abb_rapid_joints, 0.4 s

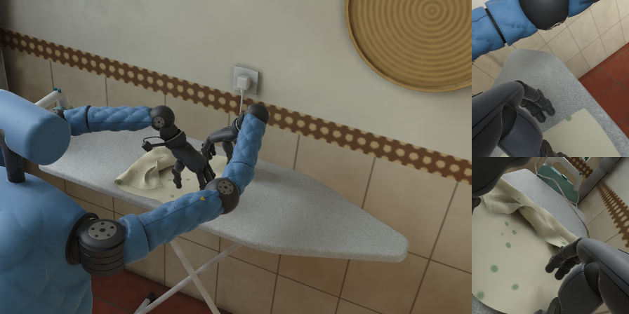R joints 105 33 -67 48 109 -93 -65, 684 -267 917, -1 1 -100, 11 99 1, 57, tips 17 10 123, 27 84 125, 6 84 124, -16 84 121. L joints 115 -20 -84 50 107 -63 -19, 522 -259 918, 0 1 -100, -3 100 1, 57, tips 17 -10 124, 27 -83 124, 6 -84 124, -16 -84 121. Torso joints 176. Camera -645 -861 1930, 77 31 -56, 42 -91 7
T_ROB_R: MoveAbsJ [105.4,33.3,-66.6,48.0,109.2,-93.5,-64.7], vmax, fine, tool0;
T_ROB_R: g_MoveTo 57.2;
T_ROB_R: Set_thumb [16.6,10.0,123.4];
T_ROB_R: Set_index [26.9,83.6,124.6];
T_ROB_R: Set_middle [5.6,83.9,124.4];
T_ROB_R: Set_ring [-15.9,84.0,121.1];
T_ROB_L: MoveAbsJ [114.8,-19.6,-83.7,50.2,106.7,-63.2,-19.3], vmax, fine, tool0;
T_ROB_L: g_MoveTo 57.3;
T_ROB_L: Set_thumb [16.8,-9.9,123.7];
T_ROB_L: Set_index [26.9,-83.5,124.4];
T_ROB_L: Set_middle [5.6,-84.0,124.3];
T_ROB_L: Set_ring [-15.9,-83.7,120.9];
Set_torso [175.8];

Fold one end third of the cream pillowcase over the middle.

T_ROB_R: MoveAbsJ [105.3,33.4,-66.6,48.2,109.2,-93.3,-64.5], vmax, fine, tool0;
T_ROB_R: g_MoveTo 57.6;
T_ROB_R: Set_thumb [16.7,9.7,123.4];
T_ROB_R: Set_index [26.5,83.9,124.6];
T_ROB_R: Set_middle [5.6,84.1,124.4];
T_ROB_R: Set_ring [-15.5,84.2,121.1];
T_ROB_L: MoveAbsJ [118.5,-14.8,-86.0,58.4,104.5,-60.7,-5.7], vmax, fine, tool0;
T_ROB_L: g_MoveTo 44.4;
T_ROB_L: Set_thumb [16.8,-16.5,123.7];
T_ROB_L: Set_index [26.2,-76.2,124.4];
T_ROB_L: Set_middle [5.6,-76.6,124.3];
T_ROB_L: Set_ring [-15.7,-76.3,120.9];
